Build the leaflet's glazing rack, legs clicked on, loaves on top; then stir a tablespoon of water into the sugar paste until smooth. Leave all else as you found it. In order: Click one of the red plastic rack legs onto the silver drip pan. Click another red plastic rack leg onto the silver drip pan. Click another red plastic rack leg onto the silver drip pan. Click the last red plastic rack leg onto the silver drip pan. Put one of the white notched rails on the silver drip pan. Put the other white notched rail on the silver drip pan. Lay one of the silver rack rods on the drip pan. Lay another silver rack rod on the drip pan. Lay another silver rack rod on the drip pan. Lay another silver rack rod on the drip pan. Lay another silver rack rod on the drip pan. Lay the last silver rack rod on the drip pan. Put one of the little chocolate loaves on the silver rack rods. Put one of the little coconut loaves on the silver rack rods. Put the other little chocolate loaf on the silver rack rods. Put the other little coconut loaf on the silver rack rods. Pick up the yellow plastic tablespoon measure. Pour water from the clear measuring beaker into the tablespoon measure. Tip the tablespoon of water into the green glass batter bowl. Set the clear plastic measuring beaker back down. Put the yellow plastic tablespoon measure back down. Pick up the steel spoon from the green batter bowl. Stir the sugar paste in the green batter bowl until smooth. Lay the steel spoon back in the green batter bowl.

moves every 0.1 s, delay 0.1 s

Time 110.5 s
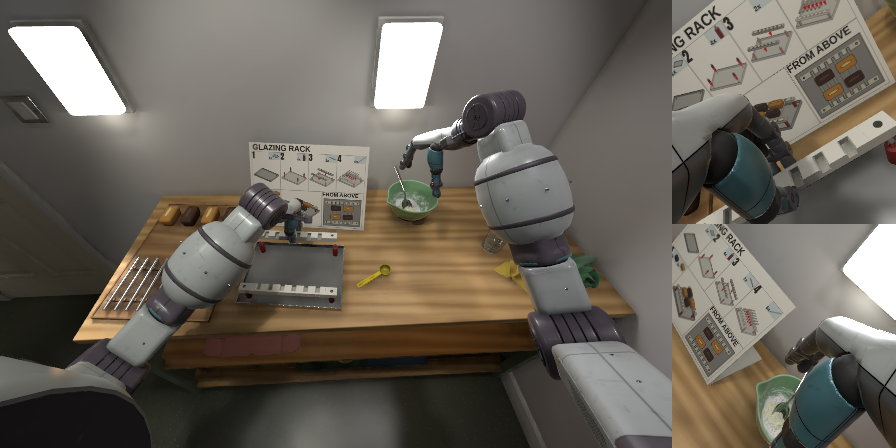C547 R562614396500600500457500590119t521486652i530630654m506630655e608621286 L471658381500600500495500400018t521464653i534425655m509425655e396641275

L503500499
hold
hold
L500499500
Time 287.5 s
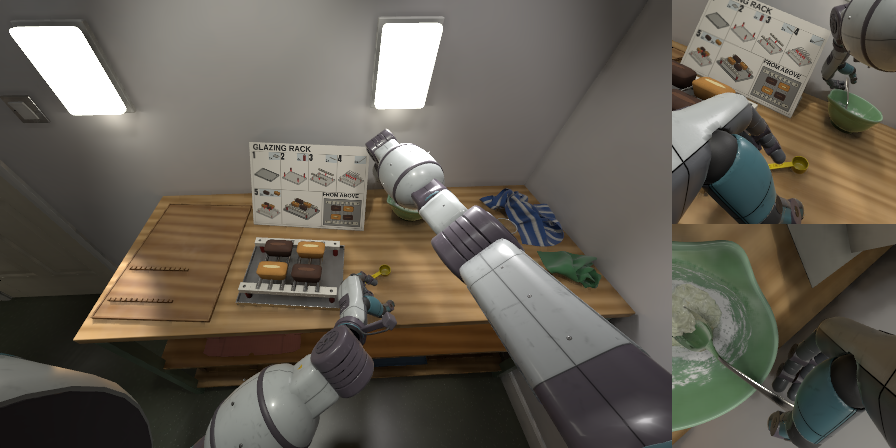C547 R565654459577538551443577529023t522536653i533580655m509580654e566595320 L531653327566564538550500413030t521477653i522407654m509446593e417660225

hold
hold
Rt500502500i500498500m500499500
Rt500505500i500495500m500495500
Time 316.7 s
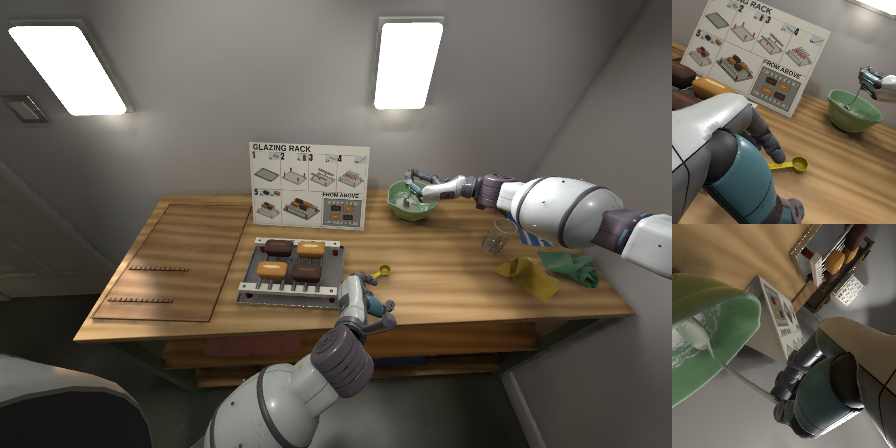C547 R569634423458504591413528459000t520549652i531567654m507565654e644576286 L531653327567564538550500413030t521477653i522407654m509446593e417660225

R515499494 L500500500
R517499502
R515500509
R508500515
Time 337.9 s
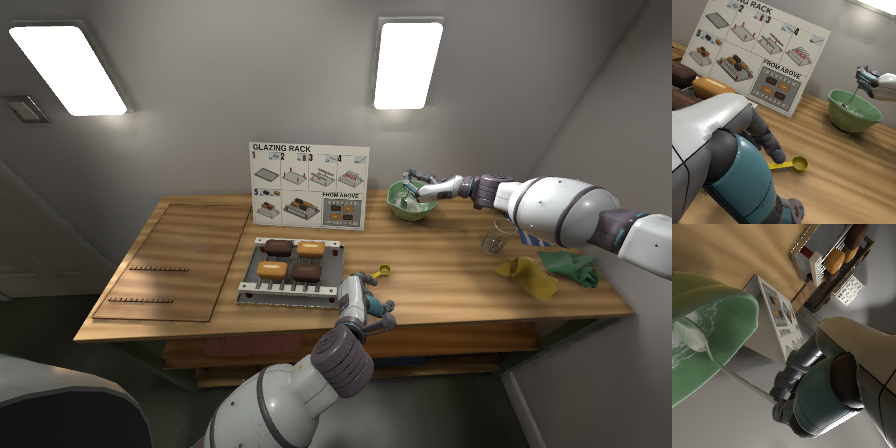C547 R566634426458504591413528459000t521549652i532566654m507565654e641576289 L531653327567564538550500413030t521477653i522407654m509446593e416660225

hold
hold
hold
R502500493
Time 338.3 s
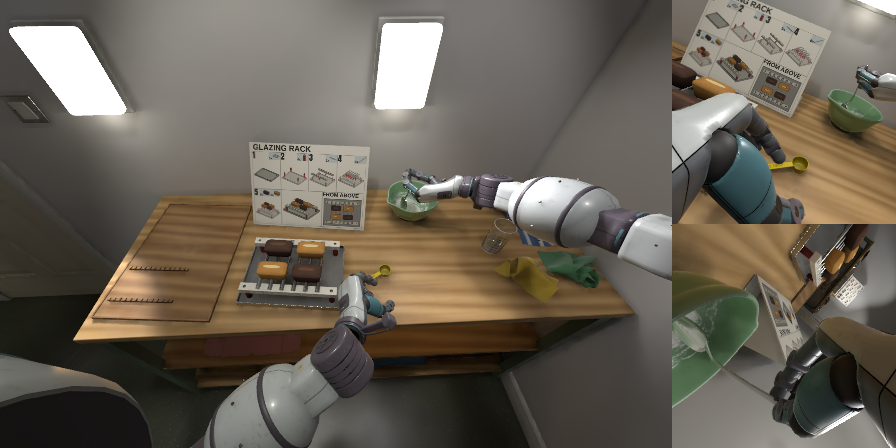C547 R566634426458504591413528458000t521549652i532566654m507565654e641576289 L531653327567564538550500413030t521477653i522407654m509446593e416660225

R505500487
R511500486t506531486m499483490
R515499490
R517499497
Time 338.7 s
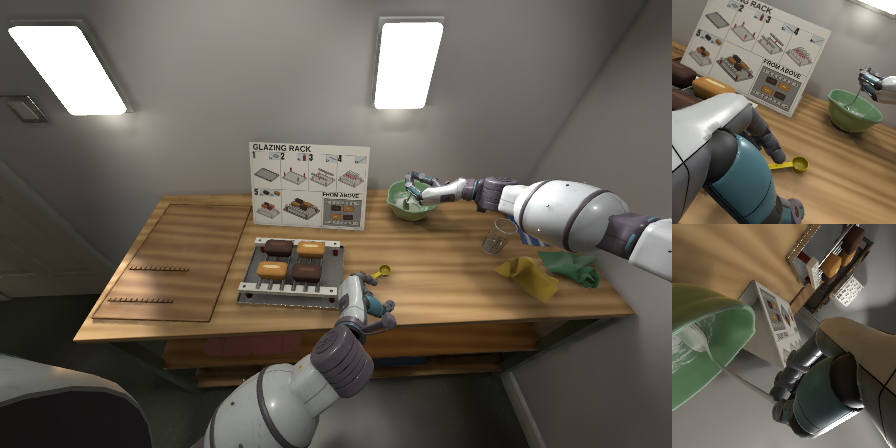C547 R569634421458504591413528459000t521549652i532566654m510564654e645576284 L531653327567564538550500413030t521477653i522407654m509446593e416660225

R517500505m496486492
R512501512
R505501516
R497501517m498484491
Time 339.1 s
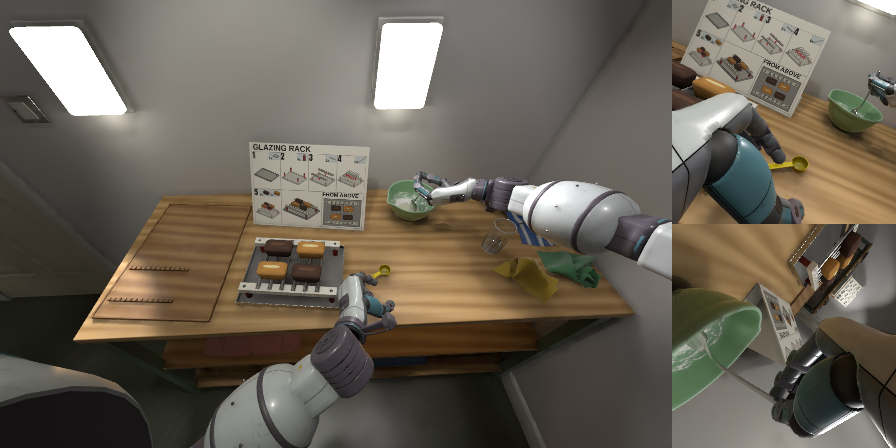C547 R575634423458504591414528458000t522549652i532566654m509565654e644576285 L531653327566564538550500413030t521477653i522407654m509446593e416660225

R491500516
R485500510
R482500503
R484500494
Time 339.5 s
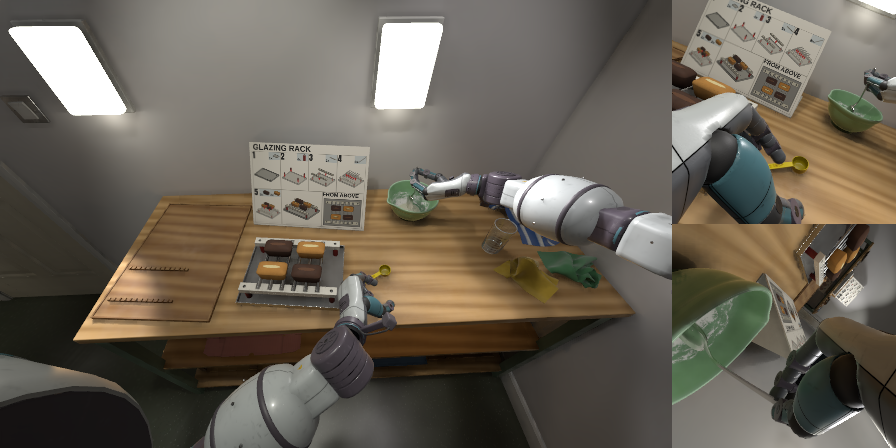C547 R570634429457504590414528458000t522549653i532566654m512564654e639577290 L531653327566564538550500413030t521477653i522407654m509446593e417660224

R488499488e507496494
R494499483
R500499481
R508500484
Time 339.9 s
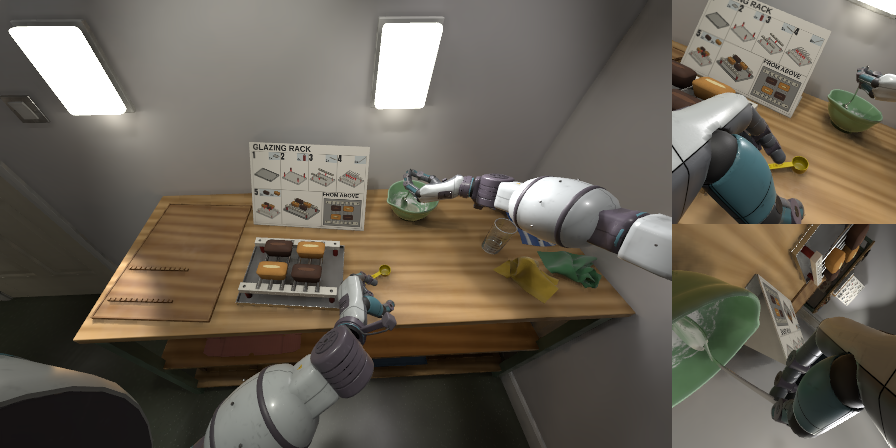C547 R566634424458504591413528459000t522549653i532566654m512564654e643576286 L531653327567564538550500413030t521477653i522407654m509446593e416660225

R514499491
R517499499
R517500505
R512500512
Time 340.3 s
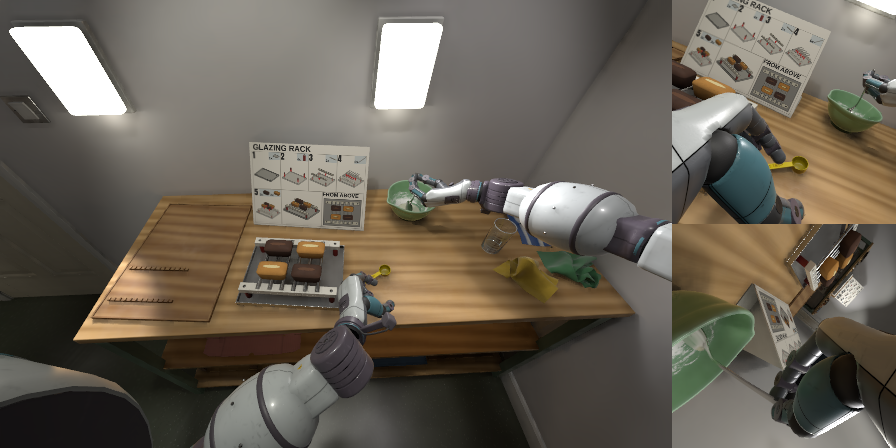C547 R571634421458504591413528459000t522549653i532566654m512564654e645575284 L531653327567564538550500413030t521477653i522407654m509446593e416660225

R505501517
R497500518
R491499515
R487499509t504532485i498485493
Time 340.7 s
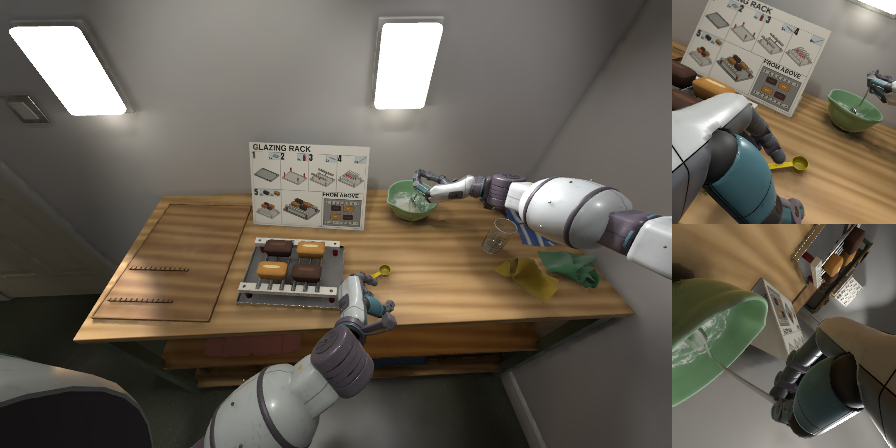C547 R574634426457504590414528458000t522549653i532566654m512564654e641576288 L531653327566564538550500413030t521477653i522407654m509446593e416660224

R485500502
R485501493
R489500487
R496500484e511496489
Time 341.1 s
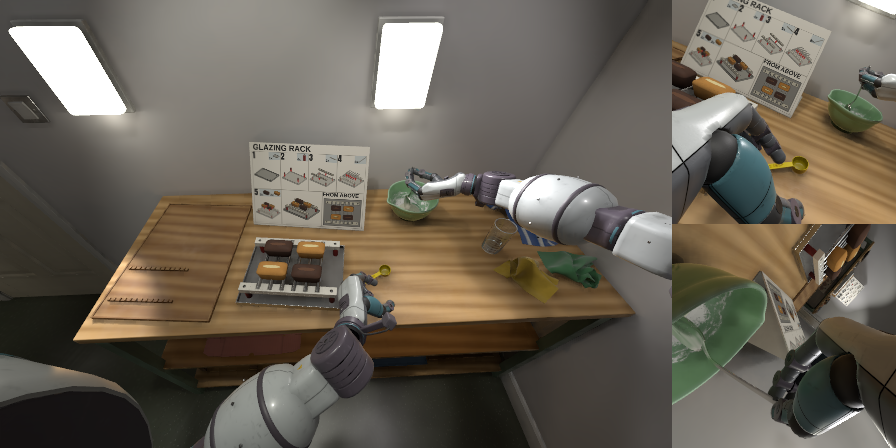C547 R567634427458504591414528458000t523549653i534566654m512565654e641577288 L531653327567564538550500413030t521477653i522407654m509446593e417660224

R502499483
R509500485
R514500490
R517500499
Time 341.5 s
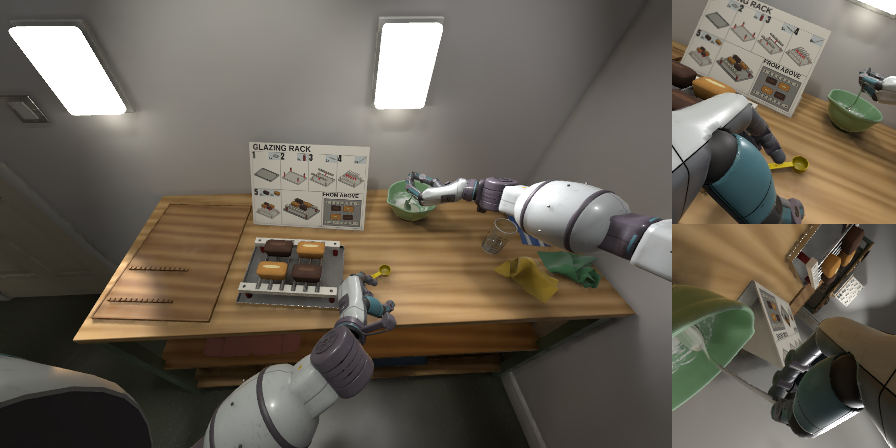C547 R568634421458504591413528459000t523549653i534566654m512565654e644576285 L531653327567564538550500413030t521477653i522407654m509446593e416660224

R516500507
R511500514
R505500518
R499500518
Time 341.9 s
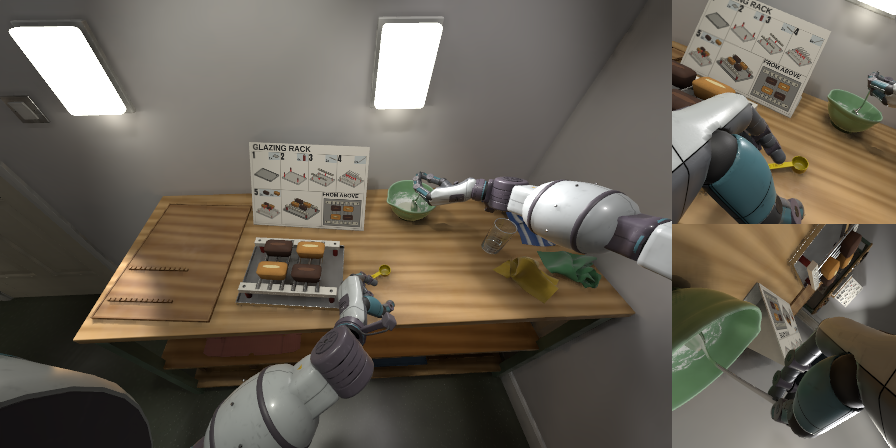C547 R575634424458504591414528458000t523549653i534566654m512565654e643576286 L531653327566564538550500413030t521477653i522407654m509446593e416660224

R492500514
R486499508t505532485i496486494m495483490
R482499501
R484499494
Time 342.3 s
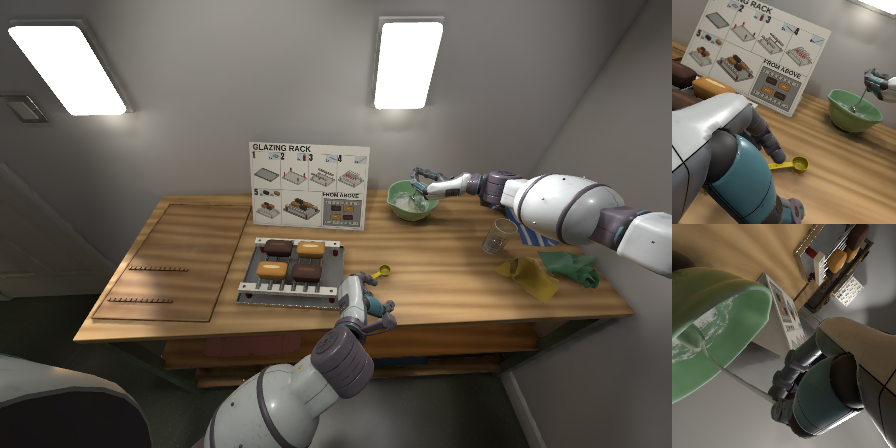C547 R571634429458504590414528458000t523549653i534566654m511565654e639577290 L531653326566564538550500413030t521477653i522407654m509446593e417660224

R487500487
R495500483e511496489
R501500482
R509500486
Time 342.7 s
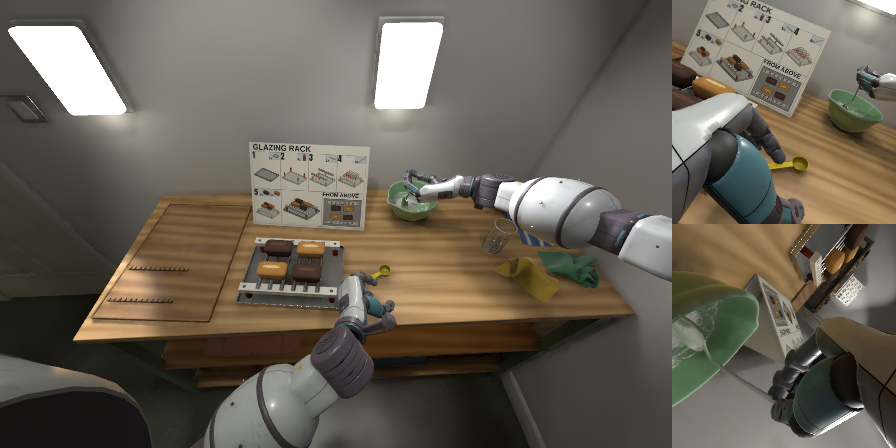C547 R567634424458504591413528459000t523549652i534566654m511565654e643576286 L531653327567564538550500413030t521477653i522407654m509446593e417660224

R514501490
R517501499
R517500506
R512500513
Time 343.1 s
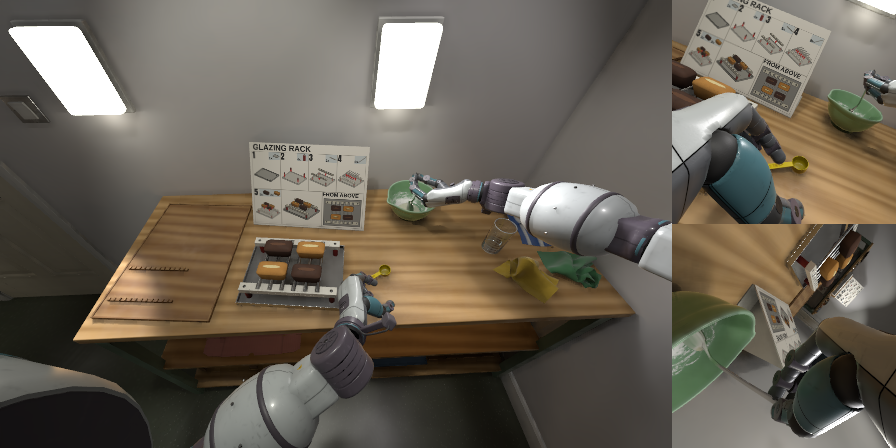C547 R572634421458504591413528459000t523549652i534566654m511565654e645575284 L531653327567564538550500413030t521477653i522407654m509446593e416660225

R506500517
R498500517
R490500514
R485500509
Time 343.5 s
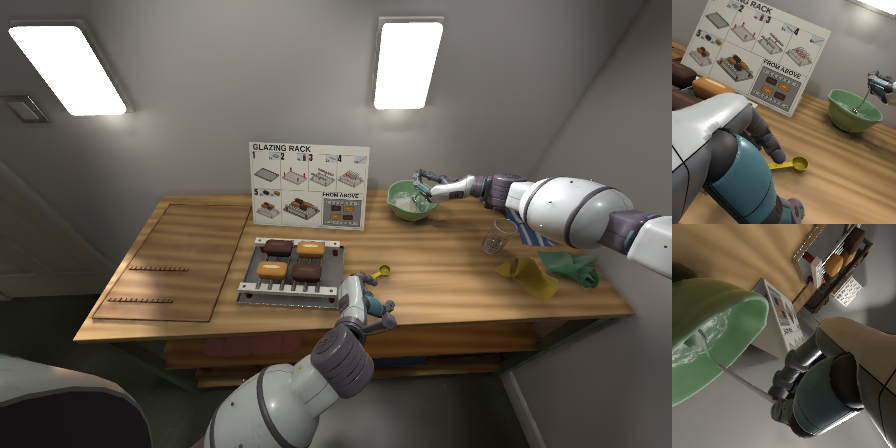C547 R574634427457504590414528458000t523549652i534566654m511565654e640576289 L531653327566564538550500413030t521477653i522407654m509446593e417660224

R482500502
R484500494
R488499489
R494498491
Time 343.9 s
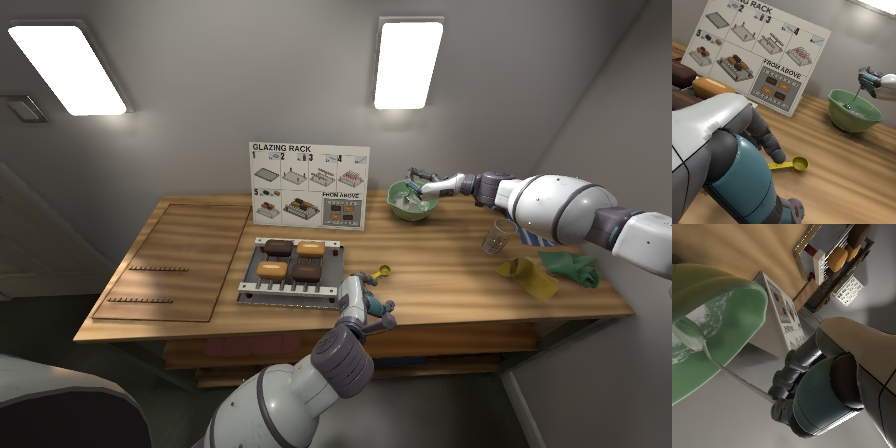C547 R568634428458504591414528458000t523549652i534566654m511565654e639577290 L531653326567564538550500413030t521477653i522407654m509446593e417660224

R498499496
hold
hold
hold
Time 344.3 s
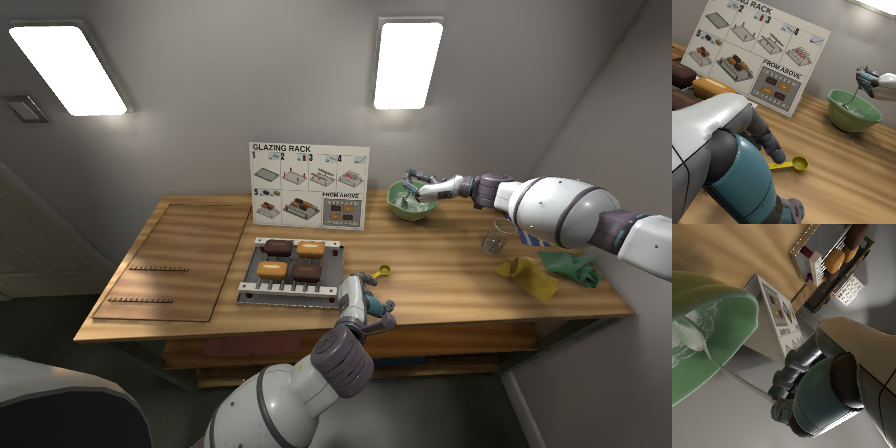C547 R566634426458504591413528459000t523549652i534566654m511565654e641577288 L531653327567564538550500413030t521477653i522407654m509446593e416660225

hold
hold
hold
hold
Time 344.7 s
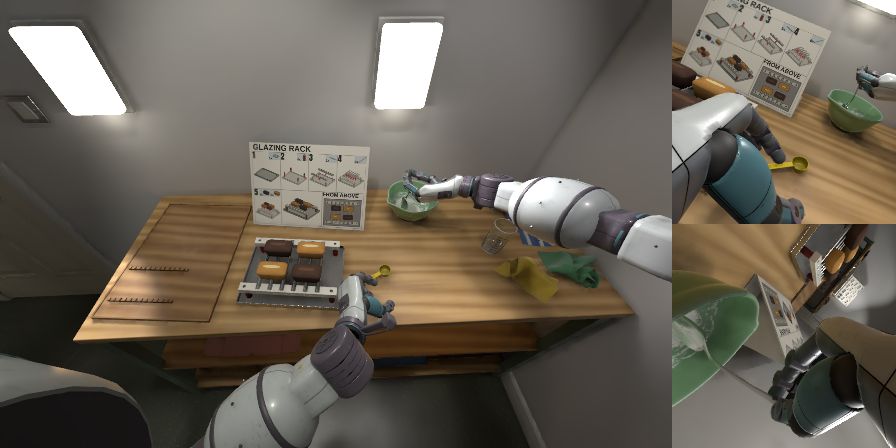C547 R566634426458504591413528458000t523549652i534566654m511565654e641577288 L531653327567564538550500413030t521477653i522407654m509446593e416660224

R502500493
R504500486e510495489
R510499484
R514498489
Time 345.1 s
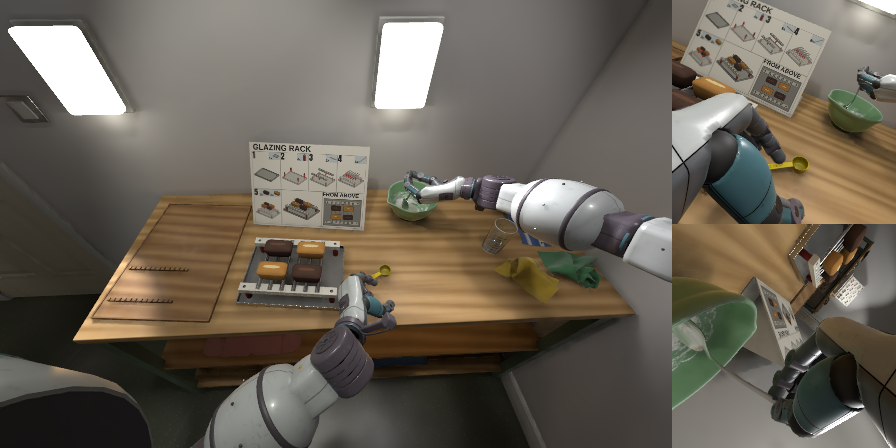C547 R567634423458504591413528459000t523549652i534566654m511565654e643576286 L531653327567564538550500413030t521477653i522407654m509446593e417660224

R517501498
R517501506
R512500512
R506501515
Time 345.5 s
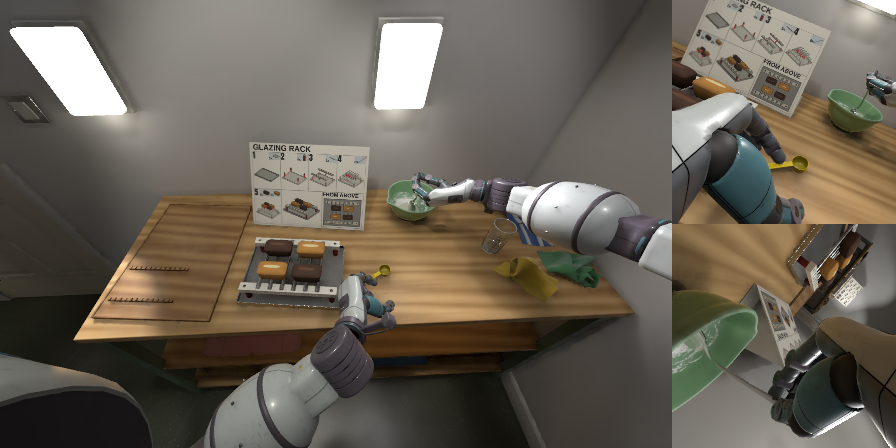C547 R573634422458504591413528459000t523549652i534566654m511565654e645575284 L531653327567564538550500413030t521477653i522407654m509446593e416660225

R497501516
R491501514
R485501509
R482501503
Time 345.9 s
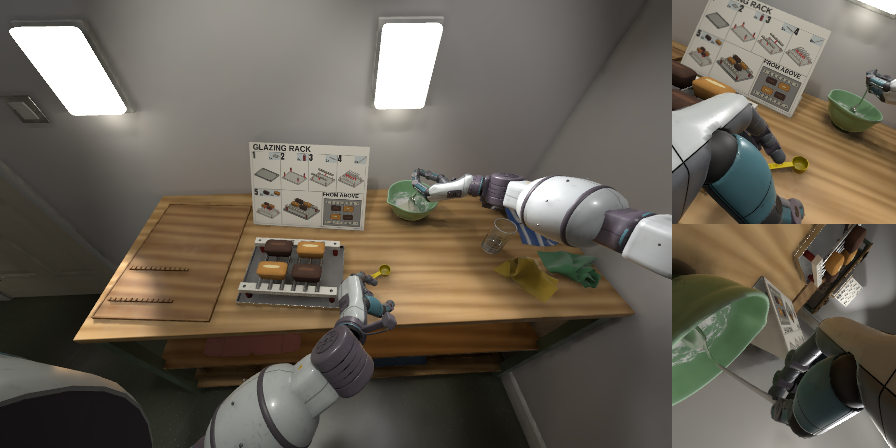C547 R573634428458504590414528458000t523549652i534566654m511565654e640577290 L531653327566564538550500413030t521477653i522407654m509446593e417660225

R483500495
R488500489
R497500485
R503499484
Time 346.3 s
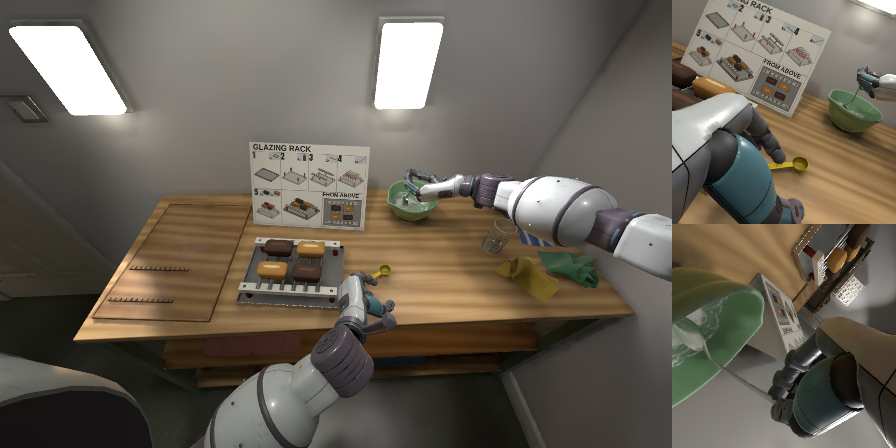C547 R567635426458504591413528459000t523549652i534566654m511565654e641577288 L531653327567564538550500413030t521477653i522407654m509446593e417660225

R510499487e511495489
R514499491e509494492
R516500498
R515500504
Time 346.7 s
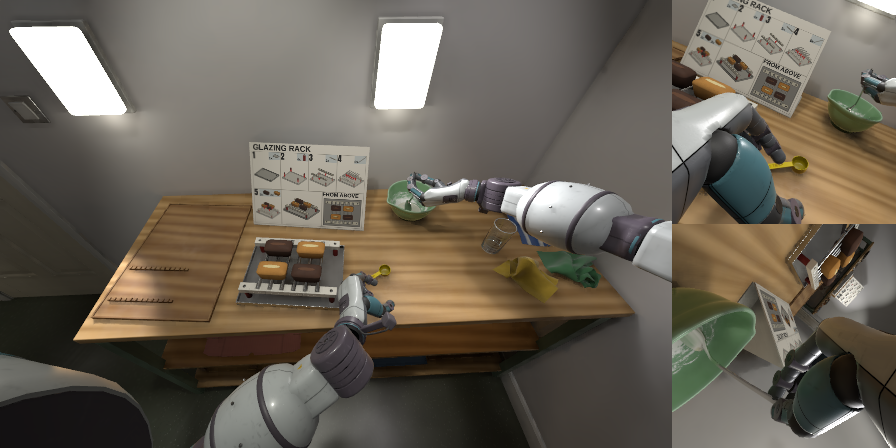C547 R570634421458504591413528459000t523549652i534566654m511565654e645576284 L531653327567564538550500413030t521477653i522407654m509446593e416660225

R511499511
R506499516
R498500517
R489500514
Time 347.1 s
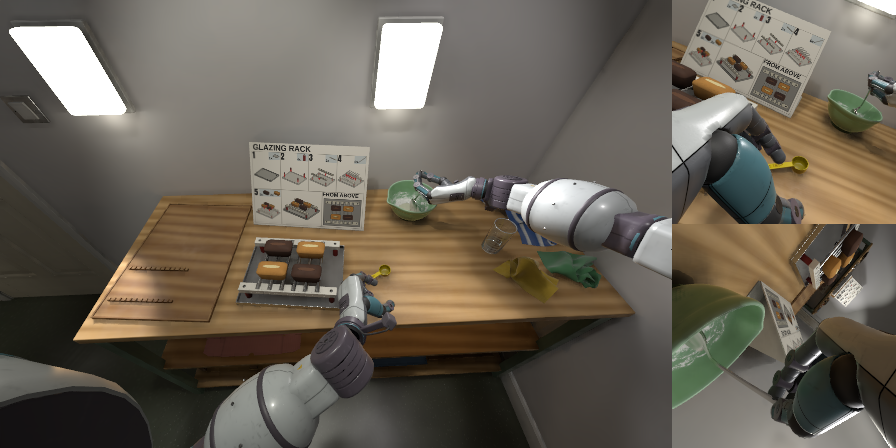C547 R575634426458504590414528458000t523549652i534566654m511565654e641576288 L531653327566564538550500413030t521477653i522407654m509446593e416660225

R484500507
R482500501
R484500493
R489500488
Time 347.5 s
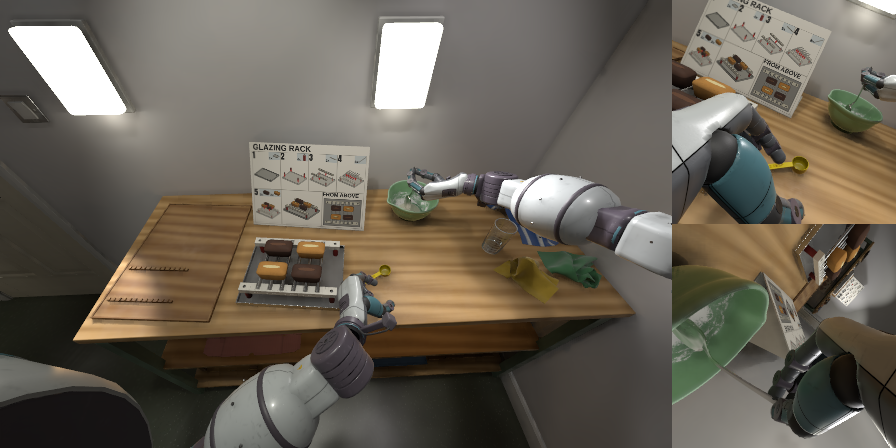C547 R568634428458504590414528458000t523549652i534566654m511565654e640577289 L531653327567564538550500413030t521477653i522407654m509446593e417660224

R496499484
R502499484
R510500487
R515501492
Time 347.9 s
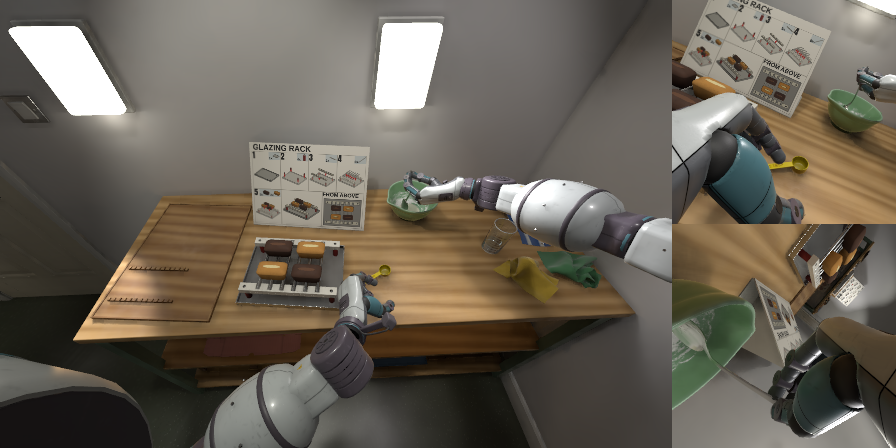C547 R567634422458504591413528459000t523549652i534566654m511565654e644576285 L531653327567564538550500413030t521477653i522407654m509446593e416660225

R517501499
R515500506e499496503
R510499512
R505498516
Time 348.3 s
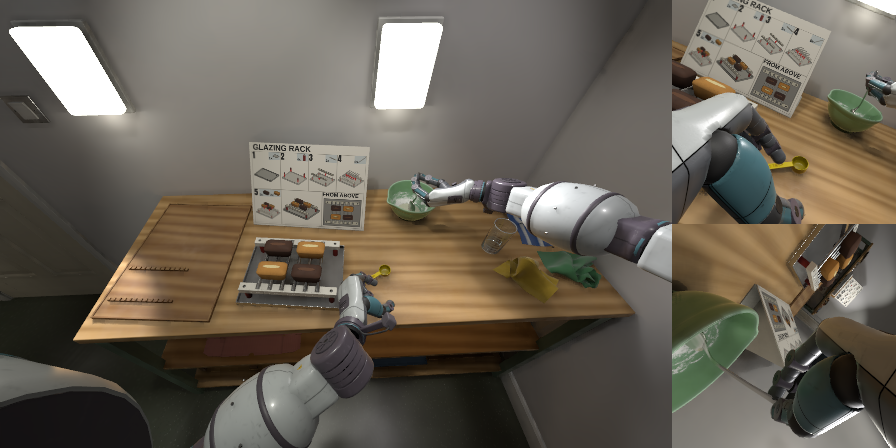C547 R573634422458504591413528459000t523549652i534566654m511565654e645576284 L531653327567564538550500413030t521477653i522407654m509446593e416660225

R498499517
R492499514
R486500508
R484500502
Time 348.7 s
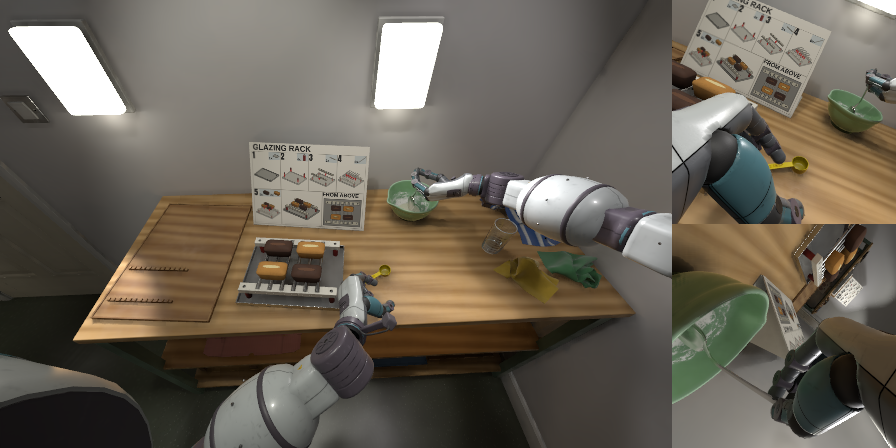C547 R572634428458504590414528458000t523549652i534566654m511565654e640576290 L531653326566564538550500413030t521477653i522407654m509446593e417660224

R484500494t505532485i496487494
R489501488
R496500484
R502500483
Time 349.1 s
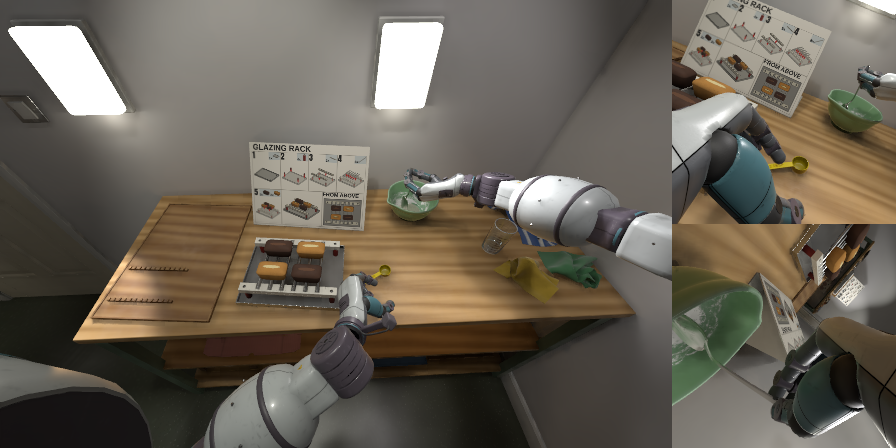C547 R567634425458504591413528459000t523549652i533567654m510565654e642576287 L531653326567564538550500413030t521477653i522407654m509446593e417660224

R509500486
R514501490
R516501498
R516501505
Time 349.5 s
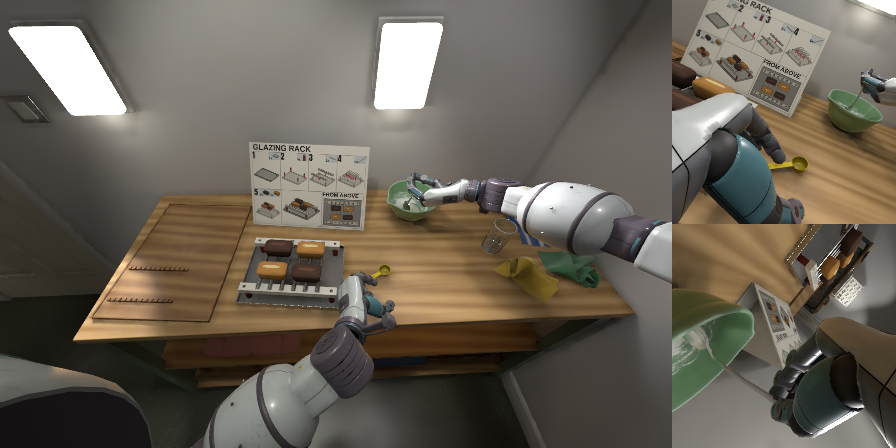C547 R571634420458504591413528459000t523549652i533567654m510565654e645576283 L531653327567564538550500413030t521477653i522407654m509446593e416660224

R511500513e493497509
R506500517
R498499518
R491501515
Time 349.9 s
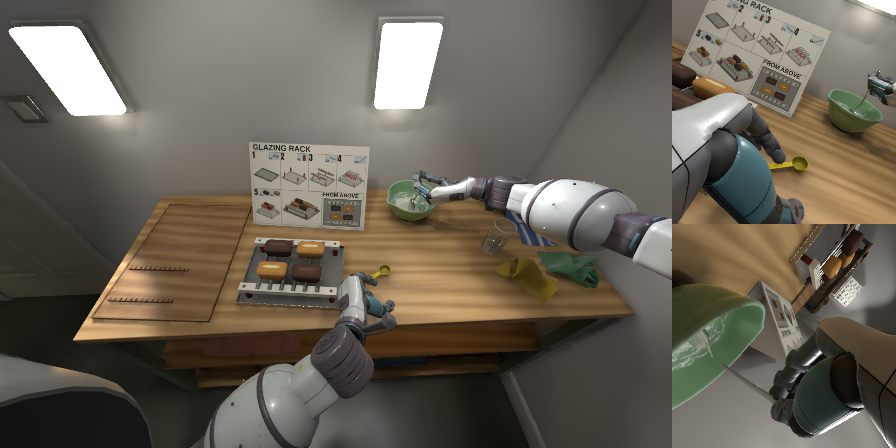C547 R575634426458504590414528458000t523549652i533567654m510565654e641576288 L531653327566564538550500413030t521477653i522407654m509446593e416660225

R485499509
R482499502
R484500494
R488501488
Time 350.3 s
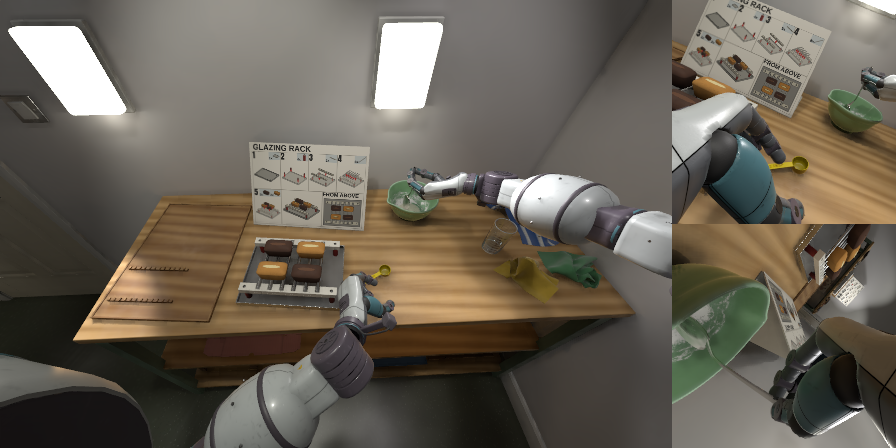C547 R568634429458504590414528458000t523549652i533567654m510565654e639577290 L531653327567564538550500413030t521477653i522407654m509446593e417660224

R495500490
hold
hold
hold
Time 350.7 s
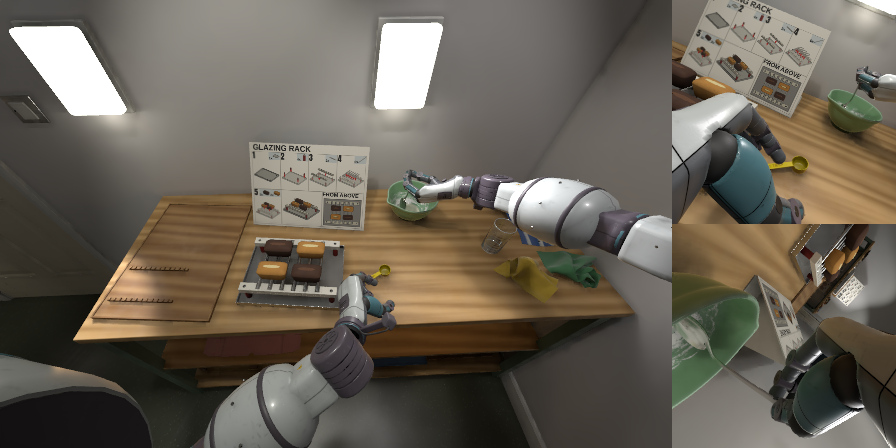C547 R566634426458504591413528459000t523549652i533567654m510565654e641577288 L531653327567564538550500413030t521477653i522407654m509446593e416660225

hold
hold
hold
hold
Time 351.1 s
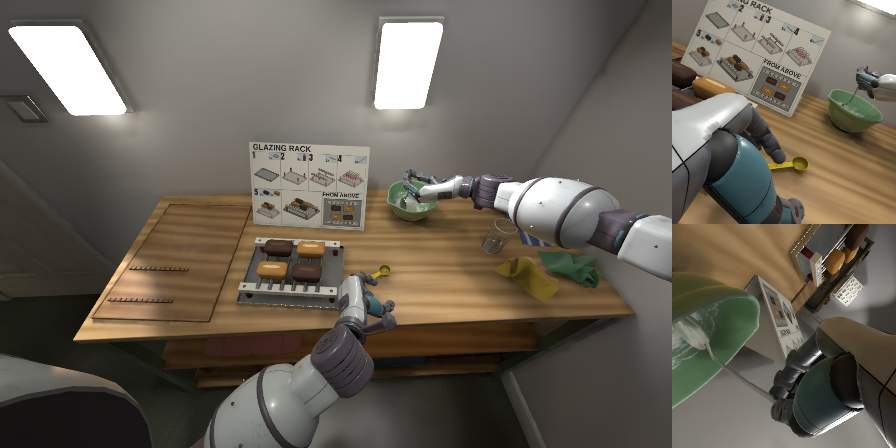C547 R566634426458504591413528458000t523549652i533567654m510565654e641577288 L531653327567564538550500413030t521477653i522407654m509446593e417660224

R498498507496501498500
R495495513491503496500
R492493518488505494500
R491497520485507493500
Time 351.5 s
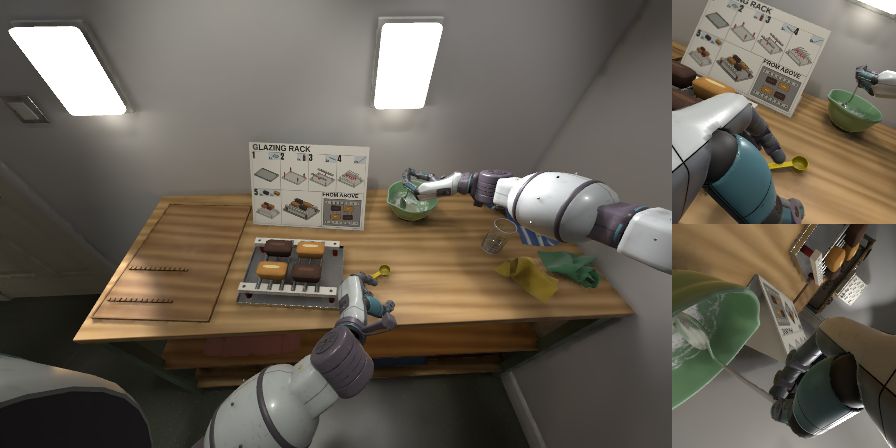C547 R565633429461512591413528459000t523549652i533567654m510564654e638570293 L531653327566564538550500413030t521477653i522407654m509446593e416660225

R492499522485508492500
R492500523485509491500
R493504523485510491500
R492505523486510490500e461458534
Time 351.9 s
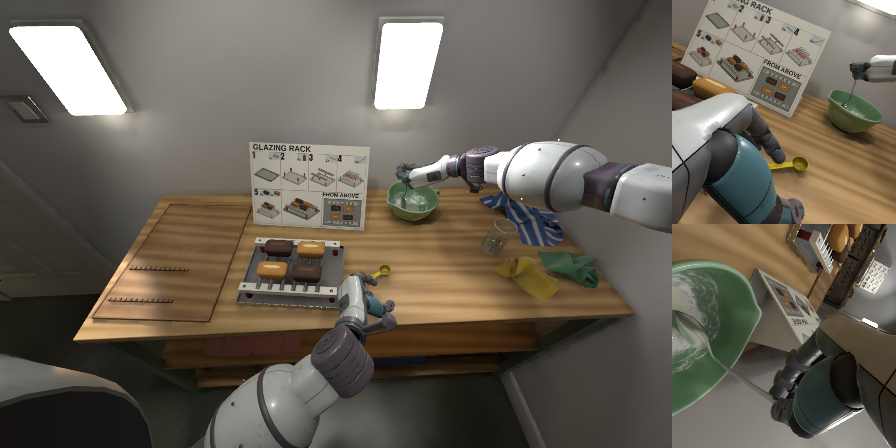C547 R562634438474535590412530463000t523549652i533567654m510564654e628555305 L531653327566564538550500413030t521477653i522407654m509446593e417660224

R492507522487511489500
R492507521488511489500
R493510518488511489500
R494512516488511488500e447480526
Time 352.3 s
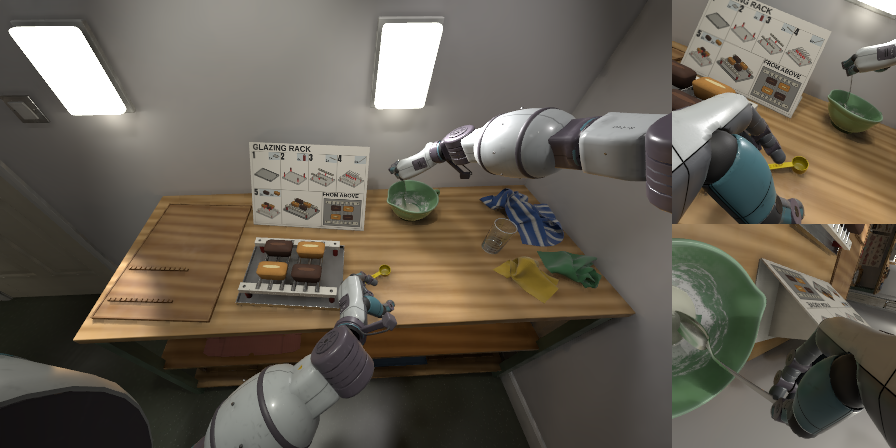C547 R560638446491551586412536469000t523549652i533567654m510564654e615544315 L531653327566564539550500413030t521477653i522407654m509446593e417660224

R494513516489511487500e445487524
R494515516490511487500e443495522
R494517515491511486500e442503520
R494515514492511486500e447513515
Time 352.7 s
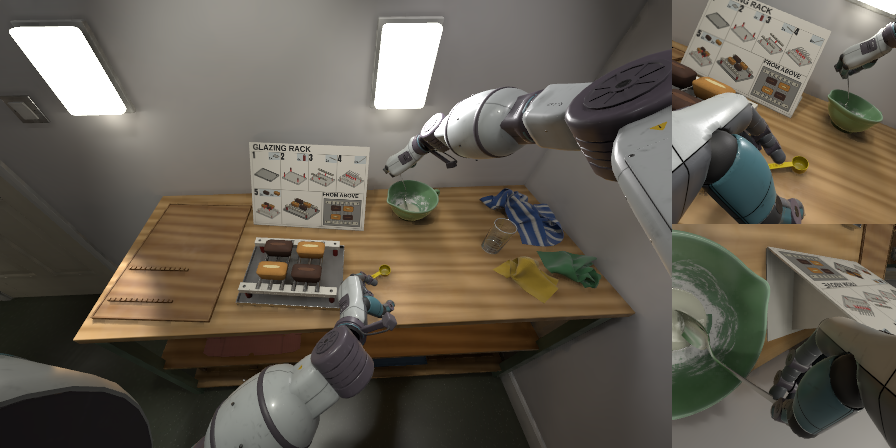C547 R559645453515564575415548477000t523549652i533567654m510565654e587540327 L531653326566564538550500413030t521477653i522407654m509446593e417660224

R495513511494510487500e456519510
R497513508495508489500t503532485m496482489e465522507
R499511505497505492500e475519505
R499509502498504495500e483515503
